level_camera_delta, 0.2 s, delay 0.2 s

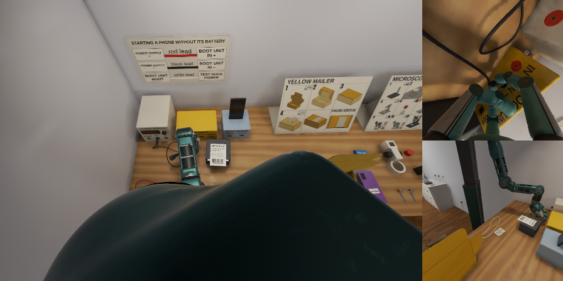R -105 823 427, -3 78 62, -3 -62 78, 20, tips 0 28 103, 11 7 150, -12 7 150. Base. Head -42 62. Camera 861, 0 88 47, 100 0 0

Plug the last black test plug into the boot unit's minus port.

R500498512501500500485t500501502i487492492m512492493 B500500500 E501500
